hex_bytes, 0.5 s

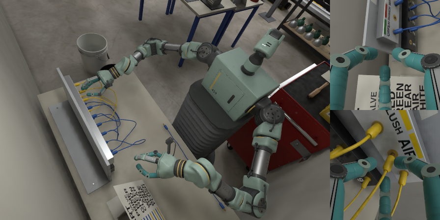R -237 834 612, -77 36 -52, -64 -47 61, 30, tips 0 -22 146, 21 12 147, -20 11 146. L 52 723 232, -82 50 28, 48 32 82, 26, tips 0 21 147, 18 -10 146, -18 -11 147. Base. Camera 1018, 17 83 54, 98 -20 0

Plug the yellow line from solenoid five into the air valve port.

8007F87FD7E781D7F9D1480082B8027D17E97F58247DD800800800800800800800CFD800800800800800800800800800800800800
